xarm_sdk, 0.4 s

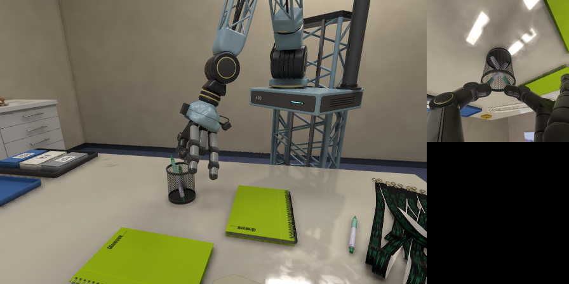R 640 137 117, 44 -5 -90, 11 99 0, 23, tips 0 -24 158, 30 124 157, 0 22 160, -30 124 157. Camera 900 701 361, -51 -81 -30, -84 54 -2
arm.set_servo_cartesian([639.6, 136.7, 117.2, -179.9, 26.2, 173.4])
arm.set_gripper_position(126)
arm.move_thumb(0.0, -24.2, 158.1)
arm.move_index(30.3, 123.9, 157.4)
arm.move_middle(0.0, 21.7, 160.1)
arm.move_ring(-30.3, 124.4, 156.9)

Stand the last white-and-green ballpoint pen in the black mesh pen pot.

arm.set_servo_cartesian([631.7, 148.0, 151.8, -179.7, 27.4, 173.5])
arm.set_gripper_position(124)
arm.move_thumb(0.0, -24.0, 158.1)
arm.move_index(30.3, 123.5, 157.6)
arm.move_middle(0.0, 21.8, 160.1)
arm.move_ring(-30.3, 124.2, 157.5)
